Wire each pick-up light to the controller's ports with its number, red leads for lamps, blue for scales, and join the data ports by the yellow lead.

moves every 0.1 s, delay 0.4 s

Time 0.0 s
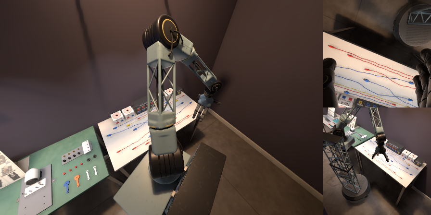C548 R588681400500600500443500418152t500408676i530590678m500590678r470590678e503537374 E444548

hold
E509501
E532502
E565505
E600507
E629509
E647510
E650511
E640510
E615509
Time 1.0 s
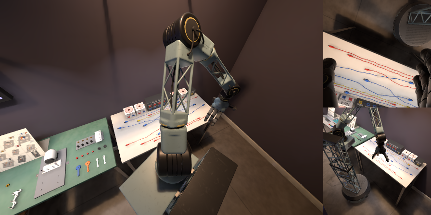C550 R629681373500600500424500435152t500408676i530590678m500590678r470590678e540537370 E459549

E580506
hold
hold
hold
hold
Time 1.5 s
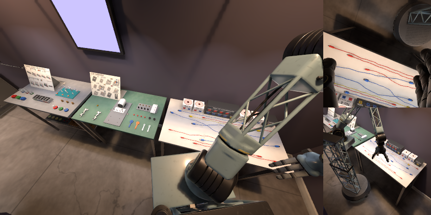C553 R693680251500600500400500503152t500408676i530590678m500590678r470590678e626536309 E502552

hold
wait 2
B497500498
B486500494
B472500487
B457501481
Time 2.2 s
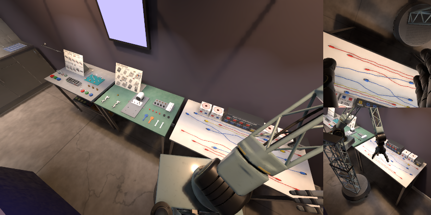C553 R694679239500600500401500510152t500408676i530590678m500590678r470590678e631535300 E506553

B446501475
R500500498 B438502472
B435502471
B436502471
B442501475
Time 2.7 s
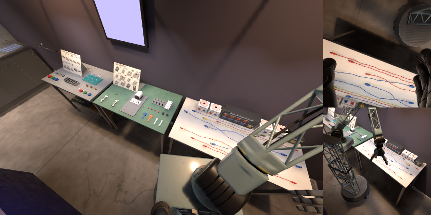C553 R694679238500600499401500510152t500408676i530590678m500590678r470590678e631535296 E506553

B451501479
B464501484
B479500490
B492500495
B499500491
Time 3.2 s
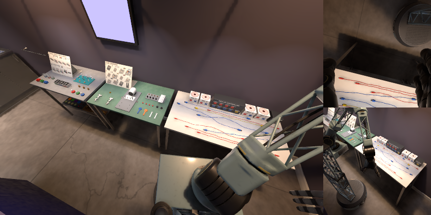C553 R694680239500600500401500510152t500408676i530590678m500590678r470590678e631535298 E506553

B501500479
B501500466
B501500456
R500500499 B501500447
B501500438
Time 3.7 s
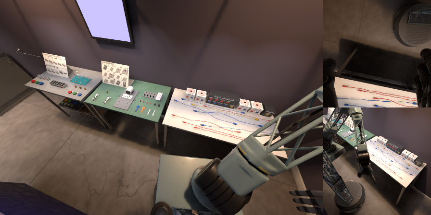C553 R694679238500600500401500510152t500408676i530590678m500590678r470590678e631535299 E506553

B500500431
R500500498 B500500425
B501500422
B501500419
B501500419
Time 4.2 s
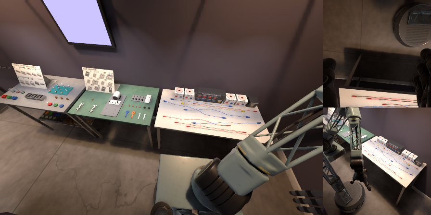C553 R694680238500600500401500510152t500408676i530590678m500590678r470590678e633536298 E506553

B500500420
B500500424
B500500429
B501500435
B501500443
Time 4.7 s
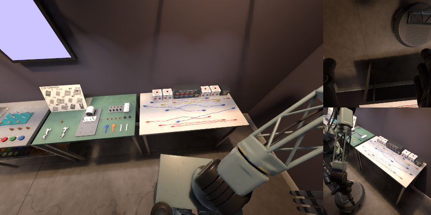C553 R694680238500600500401500510152t500408676i530590678m500590678r470590678e633536298 E506553

B501500452
R499499501 B500500463
B500500473
B500500485
R500500501 B503500496
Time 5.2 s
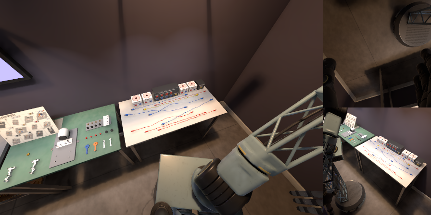C553 R694680238500600500401500510152t500408676i530590678m500590678r470590678e632536299 E506553

B511500504
R500500502 B524500508
B538501511
B549501514
B558501515
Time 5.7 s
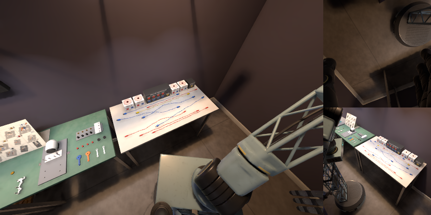C553 R694679239500600500401500510152t500408676i530590678m500590678r470590678e631535302 E506553

B565501516
B569501519
B570501519
B568501519
B563501518
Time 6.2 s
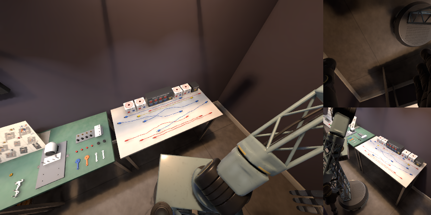C553 R694679239500600500401500510152t500408676i530590678m500590678r470590678e631535304 E506553

B555501516
B545501512
B534500509
B521500505
hold
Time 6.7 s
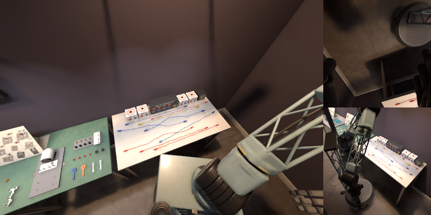C553 R694679238500600500401500510152t500408676i530590678m500590678r470590678e631535303 E506553

hold
hold
hold
hold
hold
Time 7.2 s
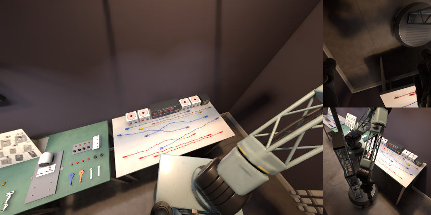C553 R694679238500600500401500510152t500408676i530590678m500590678r470590678e631535300 E506553

hold
hold
hold
hold
Ri500504498r500504498
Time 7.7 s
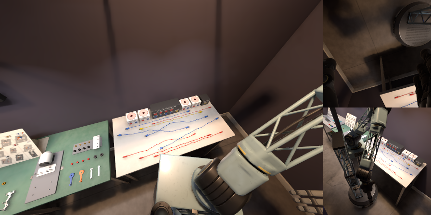C553 R694679239500600500401500510152t500408676i530590678m500590678r470590678e631535300 E506553

Ri500515493r500515493
Ri500524487r500524487
Ri500528483r500528483
Ri500521485r500521485
hold
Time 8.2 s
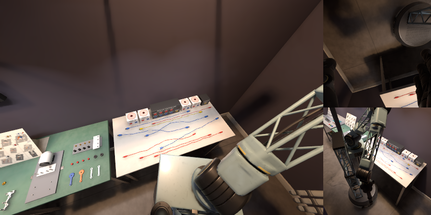C553 R694679239500600500401500510152t500408676i530595676m500590678r470595676e631535300 E506553

hold
hold
R499500506500493500500t500501500m500499500
R498500514500485500500t500504500m500496500
R496501525500475500500t500508500m500493500
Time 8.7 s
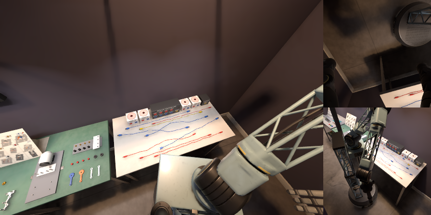C553 R694679239500600500401500510152t500407676i530624658m500590678r470624658e631535300 E506553

R495502532500466500500t500510500m500491500
R493502540500458500500t500511500m500490500
R491503545500453500500t500509499m500489499
R489503547500450500500t500507499m500490499
R488504547500450500500t500506499m500490499
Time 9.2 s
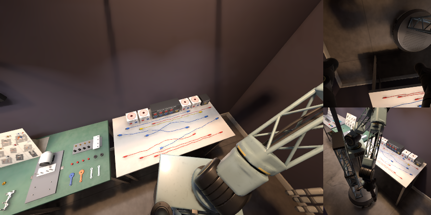C553 R693680247500600500402500478144t500415676i530624657m500583679r470624657e626532300 E506553

R488504546500450500500t500506500m500490500
R487505546501450500500t500507500m500489500
R485505546501450500500t500508500m500489500
R483506545500450500500t500509500m500489500
R483506545500450500500t500509500m500489500
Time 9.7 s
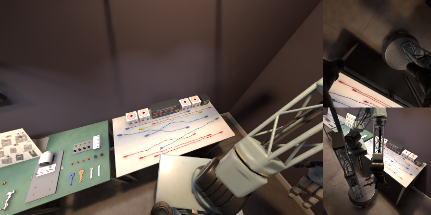C553 R687682272500600499461499408114t500427676i530624657m500565678r470624657e617525298 E506553

R482506545500450501500t500509500m500488497
R481507544501450501500t500509500m500488492
R480508543501450500500t500509500m500488487
R479508542501450500500t500509500m500490486e499498495
R478508542501450500500t500509499m500490490e501499497
